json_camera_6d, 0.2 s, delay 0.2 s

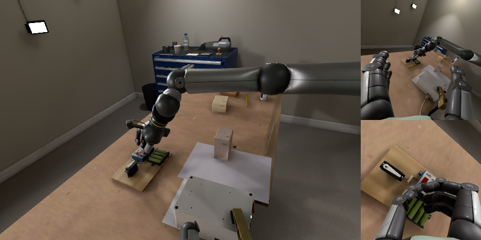R -145 119 726, -45 72 53, -23 -67 71, 0, tips 0 -1 146, 23 11 109, 0 11 108, -23 11 109. L -59 146 184, -20 -43 88, 91 -42 0, 126, tips 0 76 145, 23 -74 147, 0 -74 147, -23 -74 147. Camera 1379, -7 -86 -51
{"right": {"position": [-0.145, 0.119, 0.726], "rotation": [-0.862, -0.202, -0.466, -0.227, -0.668, 0.709], "gripper": 0.000, "thumb": [0.000, -0.001, 0.146], "index": [0.023, 0.011, 0.109], "middle": [0.000, 0.011, 0.108], "ring": [-0.023, 0.011, 0.109]}, "left": {"position": [-0.059, 0.146, 0.184], "rotation": [-0.366, -0.800, -0.475, 0.909, -0.416, 0.001], "gripper": 0.126, "thumb": [0.000, 0.076, 0.145], "index": [0.023, -0.074, 0.147], "middle": [0.000, -0.074, 0.147], "ring": [-0.023, -0.074, 0.147]}}

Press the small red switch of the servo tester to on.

{"right": {"position": [-0.117, 0.055, 0.696], "rotation": [-0.829, -0.158, -0.536, -0.317, -0.657, 0.684], "gripper": 0.000, "thumb": [0.000, 0.000, 0.146], "index": [0.023, 0.011, 0.109], "middle": [0.000, 0.012, 0.108], "ring": [-0.023, 0.011, 0.109]}, "left": {"position": [-0.058, 0.146, 0.184], "rotation": [-0.364, -0.801, -0.476, 0.910, -0.415, 0.002], "gripper": 0.126, "thumb": [0.000, 0.076, 0.145], "index": [0.023, -0.074, 0.147], "middle": [0.000, -0.074, 0.147], "ring": [-0.023, -0.074, 0.147]}}
